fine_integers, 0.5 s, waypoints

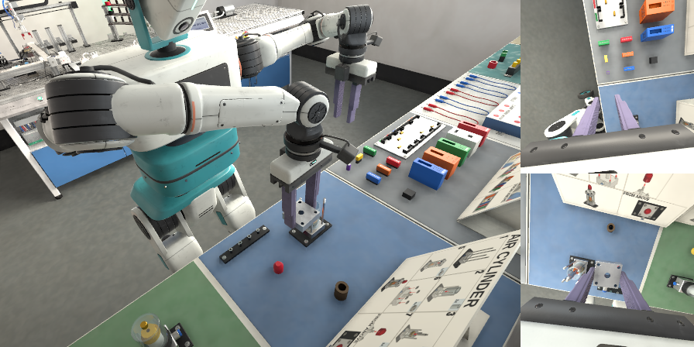R 428 27 198, 0 -1 -100, -2 -100 1, 57. L 302 387 235, 0 0 -100, 100 -8 0, 37. Base. Camera 696 -318 684, -57 51 -65, 71 70 -7
42834,2735,19846,31327,-295,-64,5746,30178,38695,23479,-23091,-21302,-23,3665,0,0,0

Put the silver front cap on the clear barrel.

38244,13517,19702,31384,-1103,-16,4760,30150,38701,23457,-23098,-21308,-10,3665,-6,-1,0
